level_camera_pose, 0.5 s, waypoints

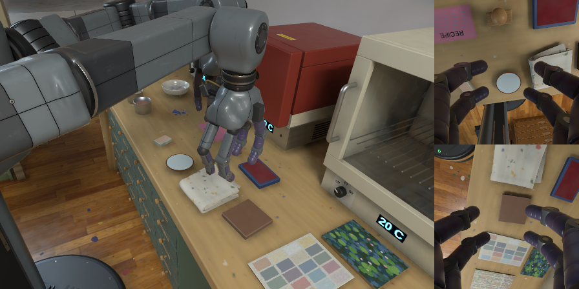R 53 389 517, 3 100 4, 67 -5 74, 64, tips 22 -47 176, 22 36 176, -22 36 176, -22 -36 176. L 0 401 774, -2 100 -7, 35 -6 -93, 66, tips 22 48 176, 22 -37 176, -22 -37 176, -22 37 176. Camera 568, 3 56 83, 100 -5 0
R513597379503600504567495574064t500500500i500500500m500500500r500500500 L500600443498600493535494407066t500500500i500500500m500500500r500500500

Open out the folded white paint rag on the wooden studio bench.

R515607389505600504576493565029t500519499i500480497m500480497r500520497 L509604440501600490552491415035t500484499i500515498m500515498r500485498
